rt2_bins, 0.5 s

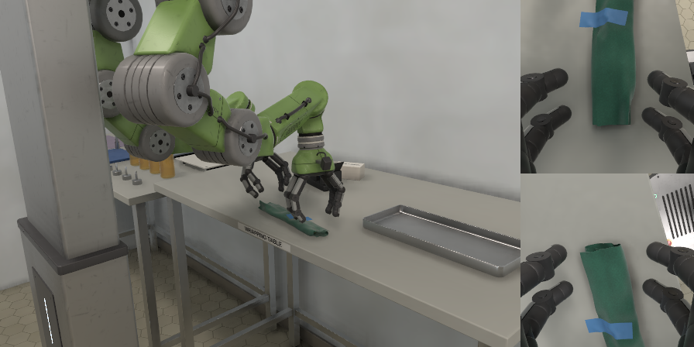R 394 -114 937, -4 -12 -99, -94 35 -1, 66, tips 18 -41 146, 18 41 146, -18 41 147, -18 -41 146. L 437 101 942, -7 -61 -79, -99 11 0, 66, tips 19 41 147, 18 -41 147, -18 -41 147, -18 41 147. Base. Camera -327 -847 1321, 59 76 -27, 78 -62 -4

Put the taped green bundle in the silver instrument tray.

0 130 111 128 126 130 167 121 128 128 128 128 128 128 128 128 128 128 128 128 124 128 127 137 127 128 121 128 128 128 128 128 128 128 128 128 128 128 128 128 128 128
